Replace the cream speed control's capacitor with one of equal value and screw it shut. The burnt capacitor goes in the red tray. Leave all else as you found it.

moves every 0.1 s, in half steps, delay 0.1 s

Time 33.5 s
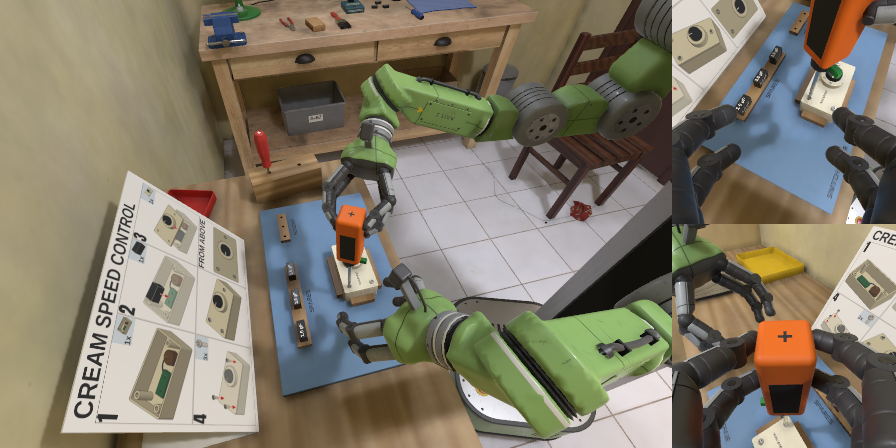C550 R504601337474541413404499528034t519476646i518527646m482526646r482476646e596592399 L512616307456571555578500563076t518546647i518454647m482455647r482545647e607601296

R507480502
R528476506
R551480513
R561494516
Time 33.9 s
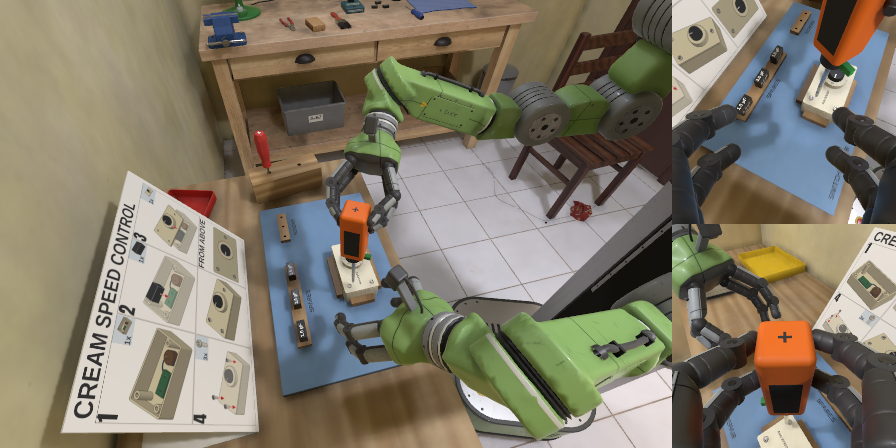C550 R507599338474542413404500528034t518476646i518527646m482526646r482476646e597591400 L511617307456571555578500563076t518546647i518454647m482455647r482545647e607601296

R554500514
R532504508
R511502504
hold
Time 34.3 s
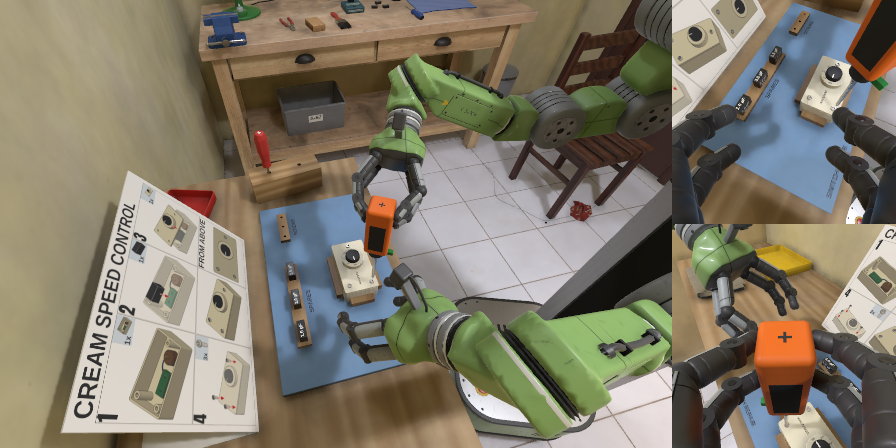C550 R516599340474542413404499529034t518476646i518526646m482526646r482476646e606595401 L512616307456571555578500563076t518546647i518454647m482455647r482545647e607601296

hold
hold
hold
hold
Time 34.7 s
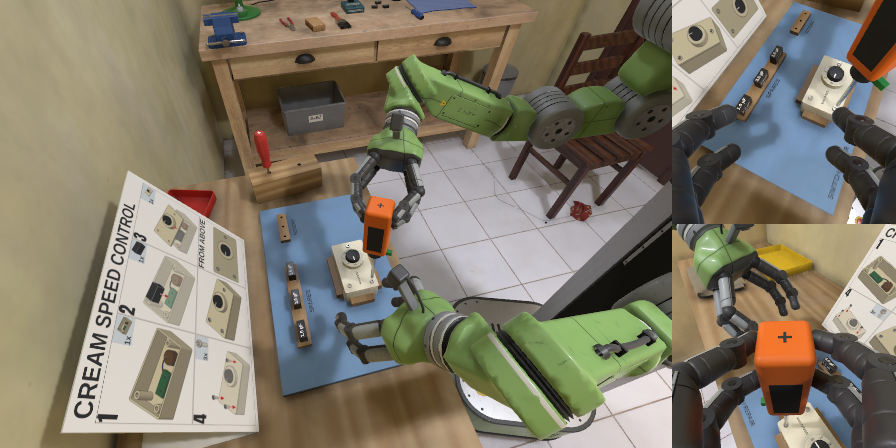C550 R516599340474542413404500528034t518476646i518527646m482526646r482476646e606595401 L511617307456571555578500563076t518546647i518454647m482455647r482545647e607601296

R506498501
hold
hold
hold
